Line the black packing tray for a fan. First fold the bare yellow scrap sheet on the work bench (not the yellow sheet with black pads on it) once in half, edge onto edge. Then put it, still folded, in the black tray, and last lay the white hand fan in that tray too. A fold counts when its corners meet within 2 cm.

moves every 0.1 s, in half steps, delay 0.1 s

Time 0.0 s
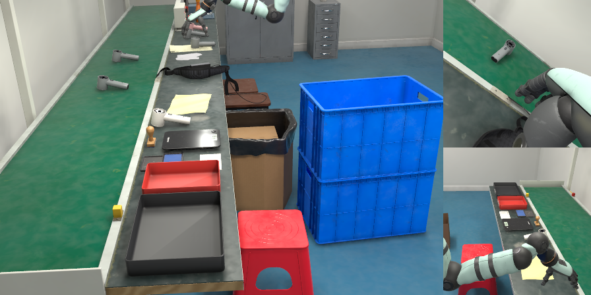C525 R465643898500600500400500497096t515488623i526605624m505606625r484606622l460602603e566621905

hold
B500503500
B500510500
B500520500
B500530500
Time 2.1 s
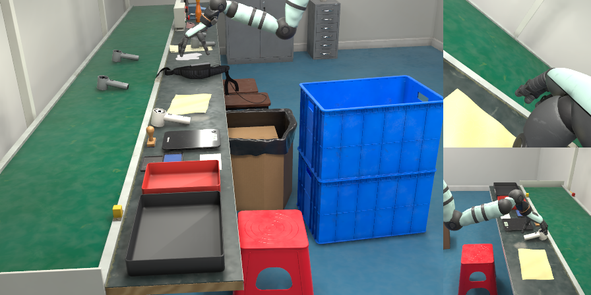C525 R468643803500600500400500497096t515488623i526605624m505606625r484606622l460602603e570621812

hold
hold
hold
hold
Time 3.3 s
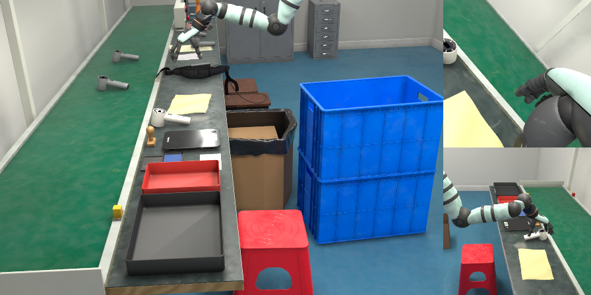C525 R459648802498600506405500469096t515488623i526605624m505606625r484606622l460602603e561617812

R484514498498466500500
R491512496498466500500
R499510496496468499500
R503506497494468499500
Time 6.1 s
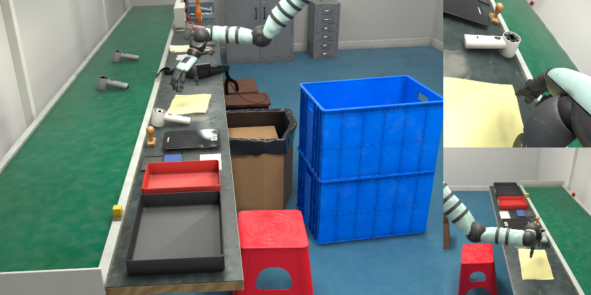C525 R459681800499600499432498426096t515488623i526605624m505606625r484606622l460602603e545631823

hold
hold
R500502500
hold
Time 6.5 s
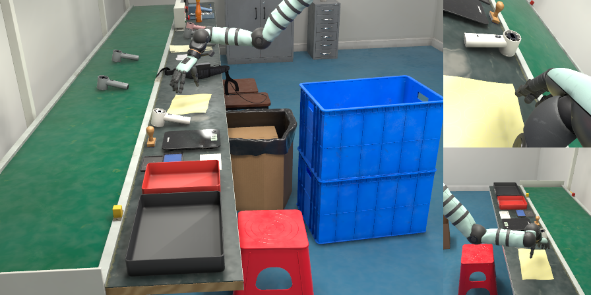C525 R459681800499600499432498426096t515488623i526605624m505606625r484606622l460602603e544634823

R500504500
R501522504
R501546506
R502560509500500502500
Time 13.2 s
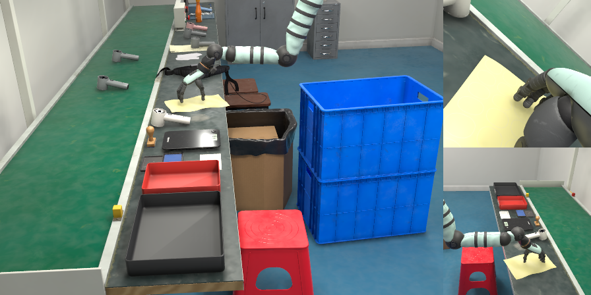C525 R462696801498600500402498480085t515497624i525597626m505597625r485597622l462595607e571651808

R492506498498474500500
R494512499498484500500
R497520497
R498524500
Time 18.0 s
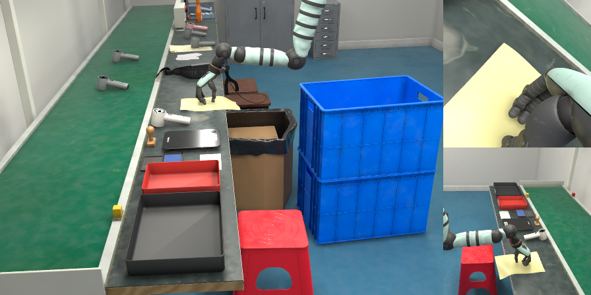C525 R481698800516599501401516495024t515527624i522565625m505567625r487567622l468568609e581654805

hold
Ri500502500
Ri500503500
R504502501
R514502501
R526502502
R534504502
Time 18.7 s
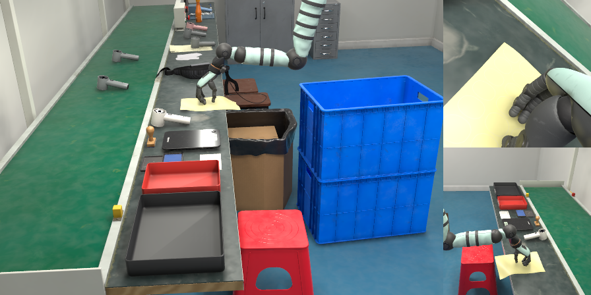C525 R482698800515599501401515495026t515527624i522568625m505567625r487567622l468568609e582655805

R535504500i500498500
R535504500500502498500i500497500
R534506502i500496500
R524506502i500495500
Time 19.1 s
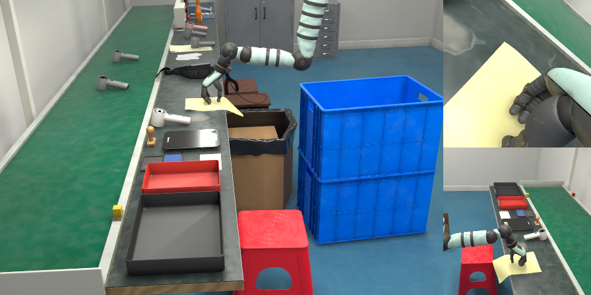C525 R488698800515599501401515496027t515527624i523571626m505567625r487567622l468568609e589656805

Ri499494499
Ri499493499
Ri499493499
hold
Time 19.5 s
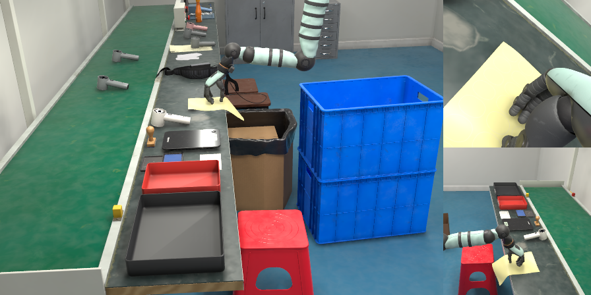C525 R490698800515599501401515496026t515527624i522569626m505567625r487567622l468568609e591656805

Ri500495499
hold
hold
hold
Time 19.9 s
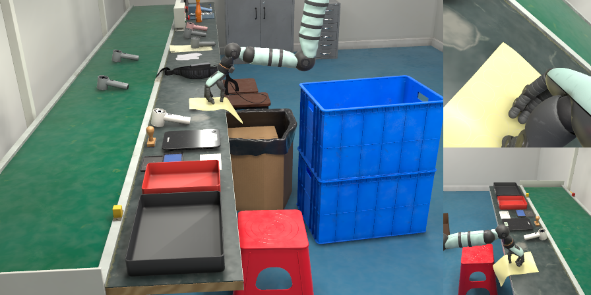C525 R491699800515599501401515496024t515527624i522565625m505567625r487567622l468568609e591656805

hold
Ri500498499
Ri500499499
R510502500500502500500i500501500
R524502502500504500500i500503501
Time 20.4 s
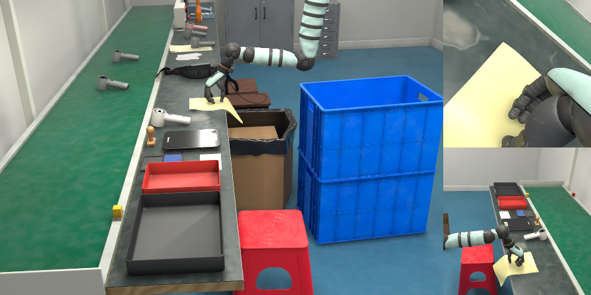C525 R491699800516599501401516496023t515527624i522563624m505567625r487567622l468568609e591656805

R534504502500504500500
R534504502500504500500m500499500
R529504501500504498500i500501500
hold
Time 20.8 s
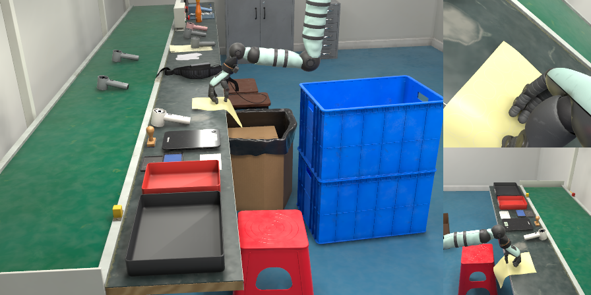C525 R496698801514599500401514499026t515527624i522569626m505567625r487567622l468568609e597657805

Ri500496499
hold
Ri500495499
hold
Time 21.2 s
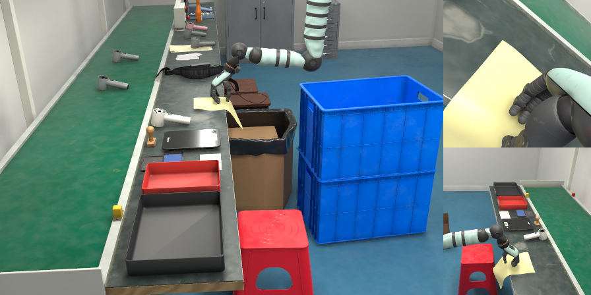C525 R498698801515599500401515500026t515527624i522569625m505567625r487567622l468568609e599657805

Ri500495500
R504504501
hold
hold
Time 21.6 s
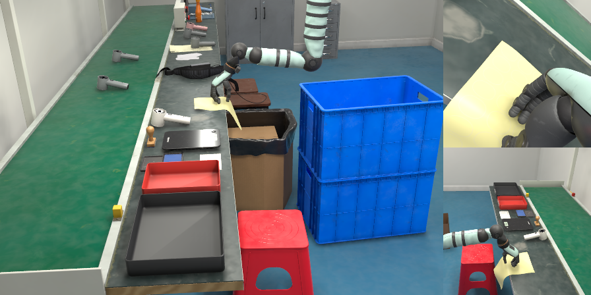C525 R498698801515599500401515500025t515527624i522567626m505567625r487567622l468568609e599657805

hold
hold
Ri500497499
hold
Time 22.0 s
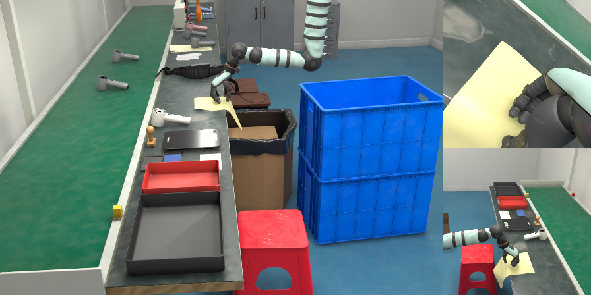C525 R498698801515599500401515500024t515527624i522567626m505567625r487567622l468568609e599657805

hold
hold
hold
R508504502500500508500i500499500
R512506501500500518500
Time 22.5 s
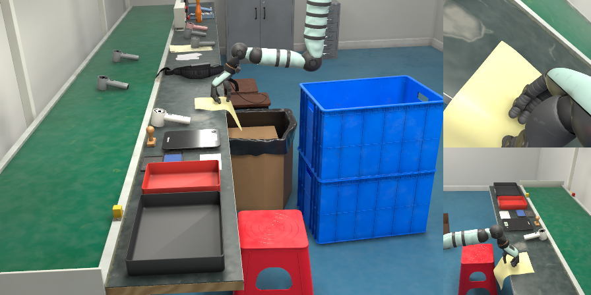C525 R498699801514599500401514500024t515527624i522565625m505567625r487567622l468568609e599657805

R516508500500500527500
R516510502499500531500i500499500
R516512500500500533500
R515512499500500535500i500498499
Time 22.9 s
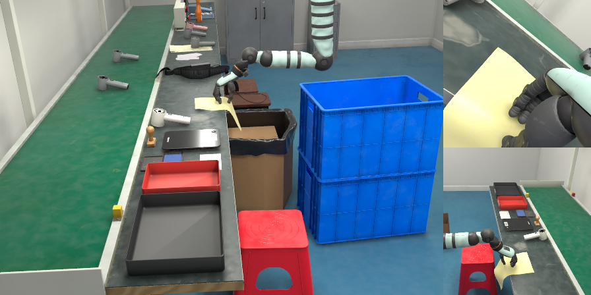C525 R500700801493600500400493500025t515527624i522567626m505567625r487567622l468568609e611657805

R512512501500500533500
R510512500498500533500
R508514500498500534500i500501501
R508514500500500535500m500498500
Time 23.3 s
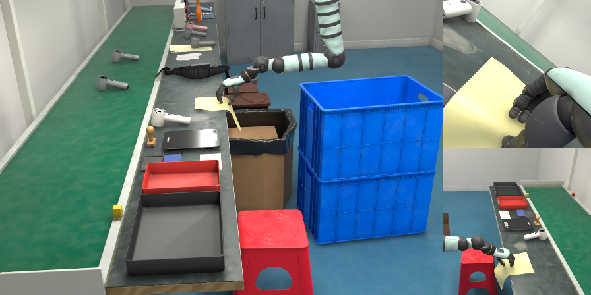C525 R501701801467595500405467500024t515527624i522565625m505568625r487567622l468568609e624654804

R508514500500500533500i500501500
R506514499498500533500i500501500m500497500
R504514499498500534500
R504512499500500533500m500496499
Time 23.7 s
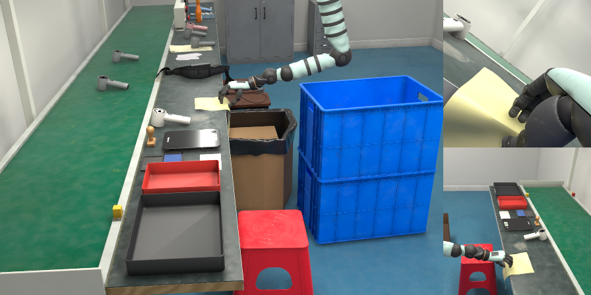C525 R501702801444583500417444500025t515527624i522567625m505569626r487567622l468568609e631653804

R504510499500500527500
R502508500499500520500
R502506500499500512500m500496499
hold
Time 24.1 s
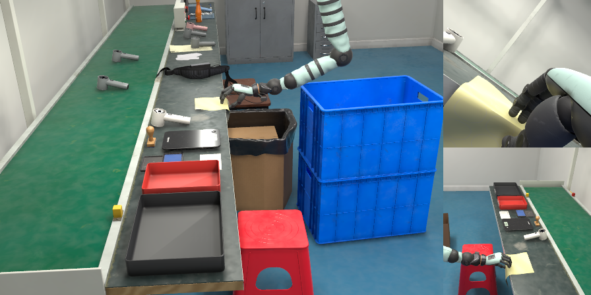C525 R501703801429571500429429500025t515527624i522567626m505568626r487567622l468568609e632652804

hold
hold
hold
Ri500499499m500496498
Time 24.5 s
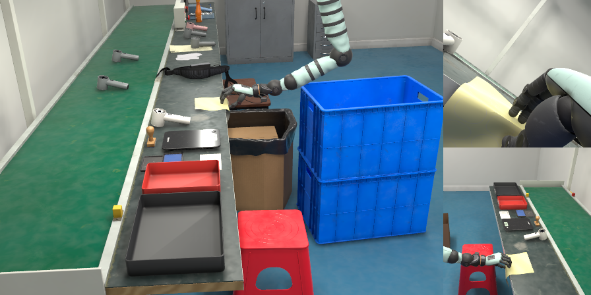C525 R501703801429570500430429500025t515527624i522567626m505568626r487567622l468568609e632652804

hold
hold
Ri500499500m500496499
hold
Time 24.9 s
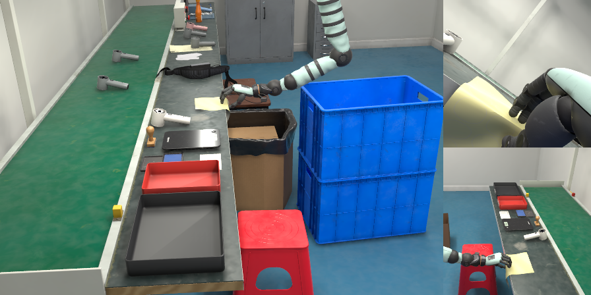C525 R501703801429570500430429500025t515527624i522567625m505567625r487567622l468568609e632652804

hold
Rm500495499
hold
R500500500500500492500
R500496500500500482500
R498494500500500473500i500500501
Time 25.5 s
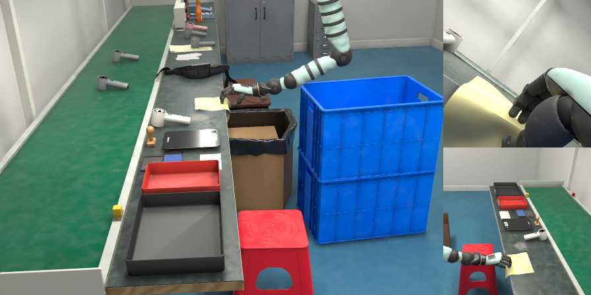C525 R501703801432573500427432500024t515527624i522566625m505567626r487567622l468568609e632652804

R498490500500500467500m500496498
R498490500500500465500
R498488500500500467500
R494488501500500467500
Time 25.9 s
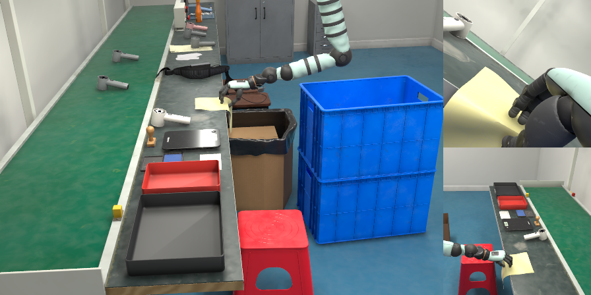C525 R502702801451587500413451500024t515527624i522567626m505565624r487567622l468568609e632652804

R490488500500500465500m500501501
R488488499500500465500m500503501
R490488500500500467500m500503501
R490490500502500467500
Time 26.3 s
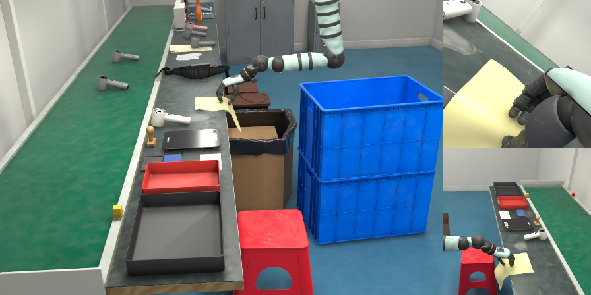C525 R501700801475597500403475500024t515527624i522566626m505565625r487567622l468568609e624655804

R485492501502500466500
R482492500500500465500
R480494499500500467500
R484502500501500471500
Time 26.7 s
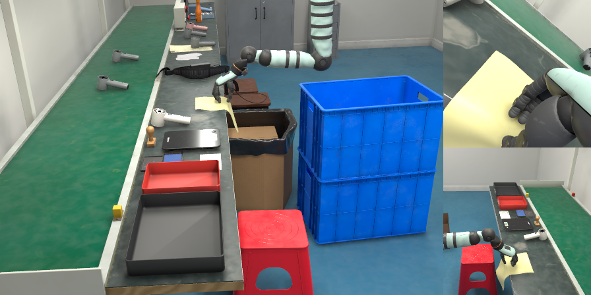C525 R498698801500600500400500500024t515527624i522566626m505566625r487567622l468568609e610657805

R488508499501500478500
R496506499501500488500
Ri500502500
hold
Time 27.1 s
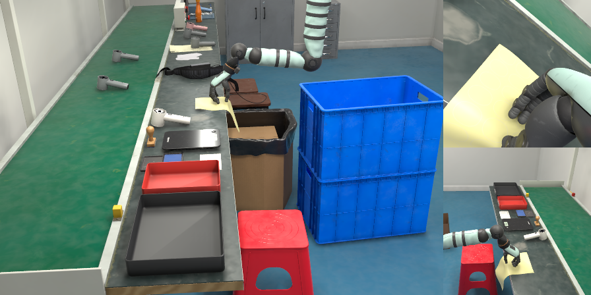C525 R496699801513599500401513500024t515527624i522565626m505566625r487567622l468568609e599657805

R502504500
Ri500502500
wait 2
R506504501500500502500t500502500i500500501m500499500r500498500l500498500
R510504500499500504500t500501500i500501500m500501500r500495500l501496500
